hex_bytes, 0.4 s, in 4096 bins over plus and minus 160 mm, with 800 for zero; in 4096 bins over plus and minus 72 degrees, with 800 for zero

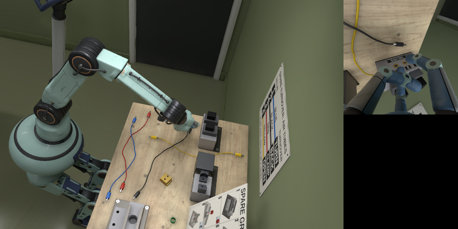R 172 1050 827, 34 85 41, 53 -53 66, 28, tips 0 28 102, 17 10 146, -16 9 147. Camera 1137, 7 76 64, 100 -10 0

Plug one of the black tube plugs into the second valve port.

80F82B9457E887E746CC6800800800800800800800800800
